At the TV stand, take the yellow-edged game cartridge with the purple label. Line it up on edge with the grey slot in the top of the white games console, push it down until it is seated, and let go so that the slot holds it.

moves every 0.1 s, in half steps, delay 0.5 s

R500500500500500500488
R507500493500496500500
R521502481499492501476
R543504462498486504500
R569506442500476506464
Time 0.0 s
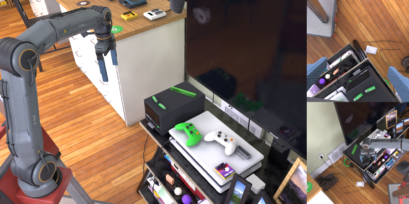C539 R439685536501600500523500597128e387603444

R587508429500470506500
R591510425500470506500
R593512424501470507500
R593512421502470506500
R594514422504470504500
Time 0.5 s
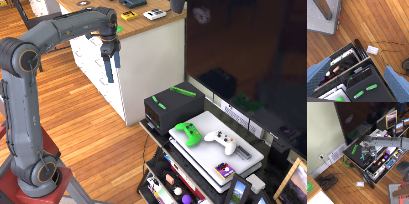C539 R446685530498600499514501599102e388603444

R593514424504470504500
R594516425504470504500
R595516424505468503500
R593518424507468502500
R594518425507466499500
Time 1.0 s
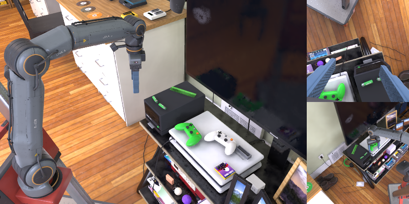C539 R471688510492600500485499599092e396604441

R594520425509466498500
R594522425511464498500
R594522425510462496500
R594522428510460494500
R592524429512456492500
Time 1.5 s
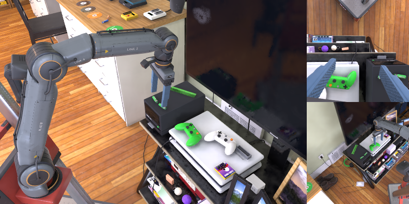C539 R497693489487599503457491590092e410608440

R591528428512454492500
R589530429513452491500
R591532431512448489500
R588536433512444487500
R583540437512442484500
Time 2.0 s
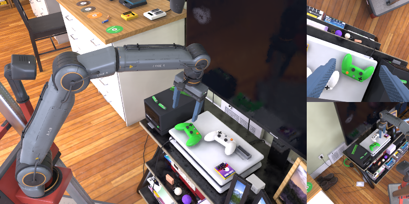C539 R522699468487599509428484567092e428616436

R579544438512438484500
R573550444512434484500
R564558452512432484500
R555566459512430484500
R539574471511440488500
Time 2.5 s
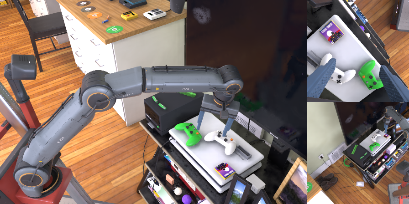C539 R546708449489598515404485522092e448630429

R522580483509458495500
R509568492506478500500
R503548497
R500522500499500501500
R500510500499500501500
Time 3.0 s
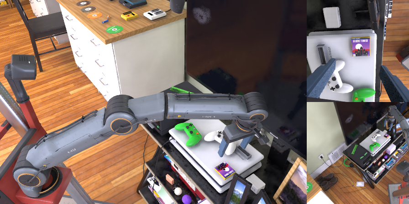C539 R563721437490597520406498465092e464650422

hold
hold
R497500500500500500480
R492512499
R487528498
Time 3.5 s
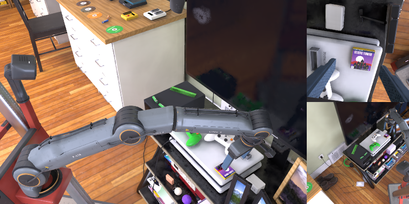C539 R566737434486597522415500447092e470661420

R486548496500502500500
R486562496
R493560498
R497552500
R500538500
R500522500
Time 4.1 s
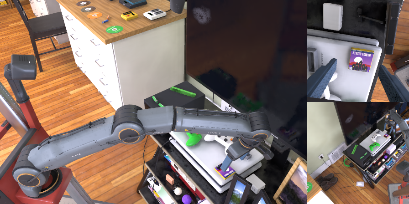C539 R564740434486597522416500446077e469659420

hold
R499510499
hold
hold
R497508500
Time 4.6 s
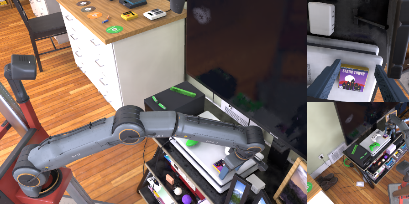C539 R562754434486597522415500447072e469660420

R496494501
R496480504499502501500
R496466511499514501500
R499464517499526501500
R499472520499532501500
